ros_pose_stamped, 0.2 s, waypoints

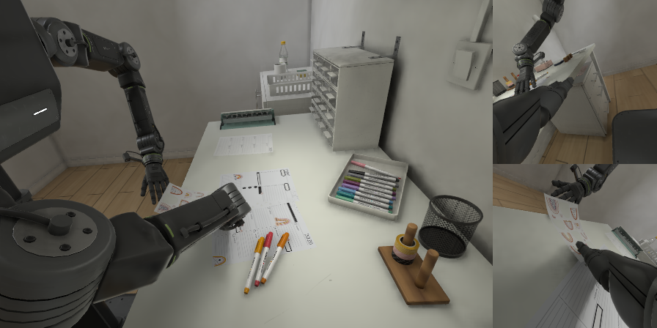R 401 91 723, -4 9 -100, -35 93 9, 24, tips 47 87 63, 22 119 84, 4 129 85, -15 122 82, -33 102 74. L 163 233 724, -13 -36 -92, -55 80 -24, 25, tips 47 -87 62, 22 -120 81, 4 -129 86, -14 -121 82, -34 -104 70. Camera 530 -374 1198, -8 86 -51, 99 2 -10
right_pose: {position: {x: 0.4012, y: 0.0911, z: 0.7229}, orientation: {x: 0.177, y: -0.983, z: -0.045, w: 0.011}}
right_gripper: {position: 0.0242}
right_thumb: {thumb_x: 0.0468, thumb_y: 0.0872, thumb_z: 0.0626}
right_index: {index_x: 0.0222, index_y: 0.1187, index_z: 0.0839}
right_middle: {middle_x: 0.0040, middle_y: 0.1294, middle_z: 0.0853}
right_ring: {ring_x: -0.0150, ring_y: 0.1217, ring_z: 0.0815}
right_little: {little_x: -0.0334, little_y: 0.1016, little_z: 0.0738}
left_pose: {position: {x: 0.1631, y: 0.2332, z: 0.7242}, orientation: {x: 0.274, y: -0.942, z: 0.159, w: 0.114}}
left_gripper: {position: 0.0247}
left_thumb: {thumb_x: 0.0468, thumb_y: -0.0871, thumb_z: 0.0623}
left_index: {index_x: 0.0221, index_y: -0.1203, index_z: 0.0809}
left_middle: {middle_x: 0.0040, middle_y: -0.1286, middle_z: 0.0855}
left_ring: {ring_x: -0.0143, ring_y: -0.1213, ring_z: 0.0822}
left_little: {little_x: -0.0336, little_y: -0.1043, little_z: 0.0705}

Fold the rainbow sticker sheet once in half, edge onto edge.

right_pose: {position: {x: 0.4017, y: 0.0907, z: 0.7222}, orientation: {x: 0.177, y: -0.983, z: -0.042, w: 0.011}}
right_gripper: {position: 0.0226}
right_thumb: {thumb_x: 0.0468, thumb_y: 0.0874, thumb_z: 0.0626}
right_index: {index_x: 0.0223, index_y: 0.1186, index_z: 0.0829}
right_middle: {middle_x: 0.0030, middle_y: 0.1302, middle_z: 0.0825}
right_ring: {ring_x: -0.0150, ring_y: 0.1215, ring_z: 0.0821}
right_little: {little_x: -0.0334, little_y: 0.1033, little_z: 0.0716}
left_pose: {position: {x: 0.2034, y: 0.2242, z: 0.7842}, orientation: {x: 0.279, y: -0.939, z: 0.143, w: 0.144}}
left_gripper: {position: 0.0253}
left_thumb: {thumb_x: 0.0468, thumb_y: -0.0870, thumb_z: 0.0623}
left_index: {index_x: 0.0223, index_y: -0.1200, index_z: 0.0814}
left_middle: {middle_x: 0.0040, middle_y: -0.1289, middle_z: 0.0850}
left_little: {little_x: -0.0341, little_y: -0.1041, little_z: 0.0710}
